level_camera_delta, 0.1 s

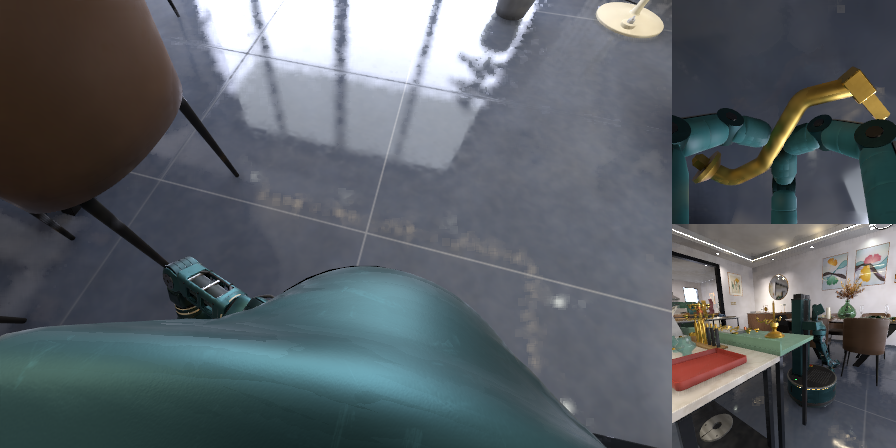R -344 862 129, 0 100 0, 3 0 100, 7, tips 0 -20 137, 6 4 136, -7 4 134. Base. Camera 901, 0 89 46, 100 0 0

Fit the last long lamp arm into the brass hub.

R500499500500500500493t500507496i493496494m505497496 B496500450
